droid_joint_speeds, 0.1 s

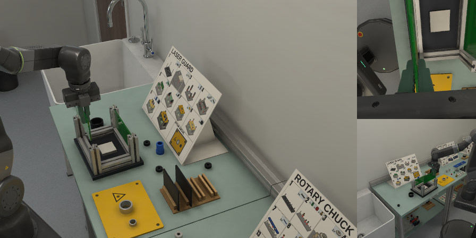R joints -20 12 98 1 68 -50, 425 69 1090, 1 2 -100, 94 -35 0, 5. Torso joints 477. Base. Camera -224 -1004 1923, 59 58 -57, 69 -72 -1

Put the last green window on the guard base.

[-0.01, -0.01, 0.03, 0.00, -0.02, 0.00, 1.00, 0.000, 0.000, 0.000, 0.00]
